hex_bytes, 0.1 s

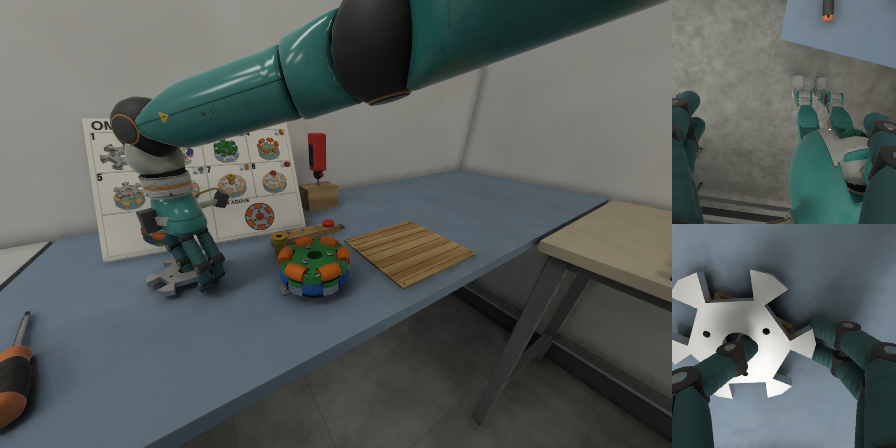R -242 248 315, 0 100 0, 86 0 -50, 39, tips 0 -28 145, 12 28 147, -12 28 147. L -346 -183 -52, 0 100 0, 77 0 64, 126, tips 0 75 145, 12 -74 147, -12 -74 147. Base. Head -40 26. Camera 269, 0 43 90, 100 0 0

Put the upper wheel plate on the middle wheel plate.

800800800800800800CFF800800800800800800800800800800800800800800800000800800800800800800800800800800800800800800
